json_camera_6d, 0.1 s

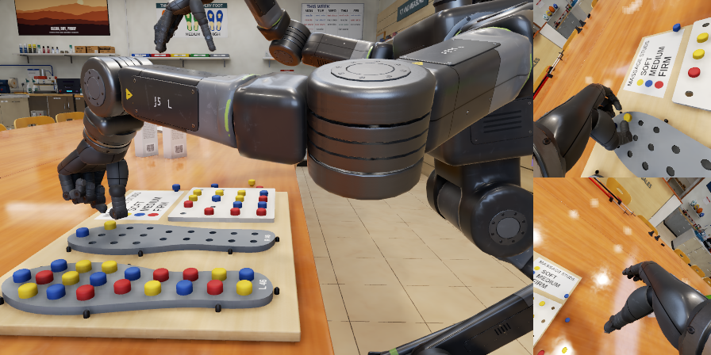R -180 -293 857, 0 97 22, -100 -2 6, 96, tips 15 -12 123, 21 106 124, 4 106 125, -13 107 122, -28 104 102. L -242 62 586, -1 98 22, 74 15 -66, 13, tips 18 -27 106, 17 -66 107, 6 -44 72, -10 -40 64, -22 -40 56. Camera 230, 1 -97 -22
{"right": {"position": [-0.180, -0.293, 0.857], "rotation": [-0.063, 0.224, -0.973, -0.998, -0.017, 0.061], "gripper": 0.096, "thumb": [0.015, -0.012, 0.123], "index": [0.021, 0.106, 0.124], "middle": [0.004, 0.106, 0.125], "ring": [-0.013, 0.107, 0.122], "little": [-0.028, 0.104, 0.102]}, "left": {"position": [-0.242, 0.062, 0.586], "rotation": [0.678, -0.158, 0.718, 0.735, 0.153, -0.660], "gripper": 0.013, "thumb": [0.018, -0.027, 0.106], "index": [0.017, -0.066, 0.107], "middle": [0.006, -0.044, 0.072], "ring": [-0.010, -0.040, 0.064], "little": [-0.022, -0.040, 0.056]}}

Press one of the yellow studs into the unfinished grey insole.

{"right": {"position": [-0.180, -0.292, 0.857], "rotation": [-0.063, 0.224, -0.973, -0.998, -0.018, 0.060], "gripper": 0.096, "thumb": [0.015, -0.012, 0.123], "index": [0.021, 0.106, 0.124], "middle": [0.004, 0.106, 0.125], "ring": [-0.013, 0.107, 0.122], "little": [-0.028, 0.104, 0.102]}, "left": {"position": [-0.242, 0.058, 0.586], "rotation": [0.678, -0.159, 0.718, 0.735, 0.152, -0.661], "gripper": 0.012, "thumb": [0.018, -0.027, 0.106], "index": [0.017, -0.066, 0.107], "middle": [0.006, -0.043, 0.073], "ring": [-0.010, -0.040, 0.066], "little": [-0.022, -0.040, 0.057]}}
